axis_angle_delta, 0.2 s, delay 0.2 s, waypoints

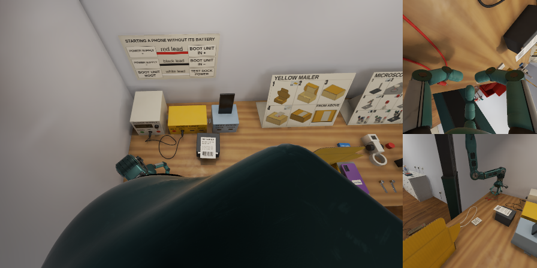R 320 -50 76, -37 -52 -77, -46 -62 64, 25, tips 0 -23 137, 17 10 136, -17 10 137. Base. Head -42 62. Camera 78 -43 861, 35 -31 -88, -67 -74 0

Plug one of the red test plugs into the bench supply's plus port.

position: -3.6 1.5 -1.5; rotation: 0.13 -0.10 -0.99 17.2; gripper: 1.7; thumb: 0.0 0.5 -0.2; index: -0.5 -0.3 -0.3; middle: 0.5 -0.3 -0.3
base: 0.0 0.0 0.0
head: 0.1 0.0
